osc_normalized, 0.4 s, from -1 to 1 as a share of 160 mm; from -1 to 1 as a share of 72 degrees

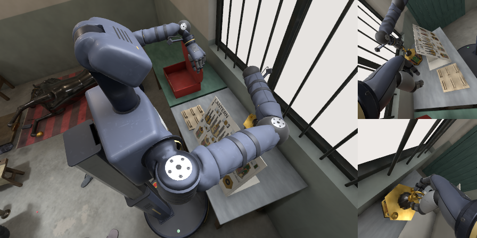R 592 -93 1026, 0 0 -100, 6 -100 0, 35, tips 15 22 124, 24 71 125, 6 72 125, -10 42 59, -22 41 53. L 471 296 1128, 0 -7 -100, -1 100 -7, 7, tips 16 -31 125, 15 -62 126, 6 -44 75, -10 -40 66, -22 -39 60. Base. Camera 52 -373 1733, 21 57 -79, 85 -51 -14

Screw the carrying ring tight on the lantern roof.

[0.001, 0.001, 0.037, 0.000, 0.000, 0.000, 0.21, 0.000, 0.000, 0.000, 0.000, 0.000, 0.000, 0.000, -0.007, 0.000, 0.001, -0.011, 0.016, 0.000, -0.004, 0.008, 0.000, 0.000, 0.000, 0.000, 0.000, 0.000, 0.85, 0.000, 0.000, 0.000, 0.000, 0.000, 0.000, 0.000, 0.000, 0.000, 0.000, 0.000, 0.000, 0.000, 0.000, 0.000, 0.000, 0.000, 0.000]
